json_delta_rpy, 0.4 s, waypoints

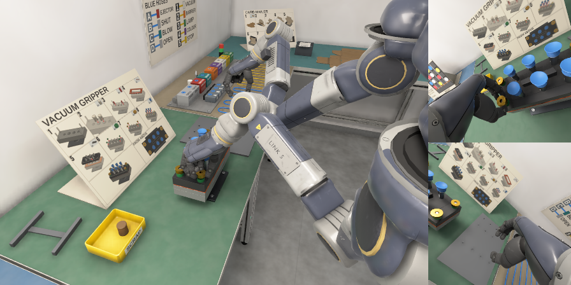R 467 -454 1003, 0 0 -100, 98 18 0, 37, tips 15 21 124, 24 73 125, 6 73 126, -10 41 66, -22 39 60. L 437 -79 937, 0 0 -100, -96 -28 0, 18, tips 16 -30 124, 24 -63 126, 6 -63 125, -10 -40 59, -21 -41 54. Base. Camera 194 401 1411, 32 -75 -57, -92 -40 0

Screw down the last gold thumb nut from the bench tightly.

{"right": {"position": {"x": -0.4, "y": -0.8, "z": -0.9}, "rotation": {"roll": -0.1, "pitch": -0.1, "yaw": -0.1}, "thumb": {"thumb_x": -0.1, "thumb_y": -0.7, "thumb_z": 0.2}, "index": {"index_x": 0.2, "index_y": -0.2, "index_z": -0.5}, "middle": {"middle_x": 0.1, "middle_y": 0.1, "middle_z": 0.1}, "ring": {"ring_x": 0.4, "ring_y": 0.0, "ring_z": -0.5}, "little": {"little_x": 0.9, "little_y": 0.2, "little_z": 0.0}}, "left": {"position": {"x": -1.8, "y": -0.8, "z": -2.0}, "rotation": {"roll": 0.1, "pitch": 0.1, "yaw": -41.9}, "grip": 0.03, "thumb": {"thumb_x": 1.4, "thumb_y": -18.3, "thumb_z": -6.0}, "index": {"index_x": -1.9, "index_y": 11.1, "index_z": -3.6}, "middle": {"middle_x": -0.4, "middle_y": 8.4, "middle_z": -3.5}, "ring": {"ring_x": 0.0, "ring_y": -1.0, "ring_z": -1.6}, "little": {"little_x": 0.0, "little_y": -1.1, "little_z": -2.3}}, "base": {"forward": 0.0, "left": -0.3, "turn_left": 0.0}}
